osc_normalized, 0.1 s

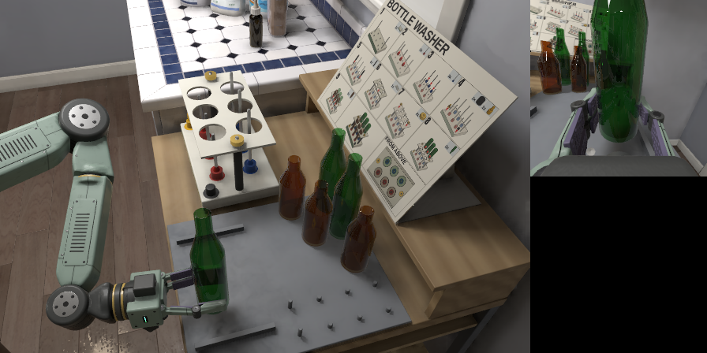R 725 -183 890, 99 -14 -1, -14 -98 12, 56. Base. Camera 689 -602 1582, 21 68 -70, 96 -28 1

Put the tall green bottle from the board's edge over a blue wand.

[0.062, 0.102, 0.126, -0.194, 0.032, 0.011, 0.23, 0.000, 0.000, 0.000]
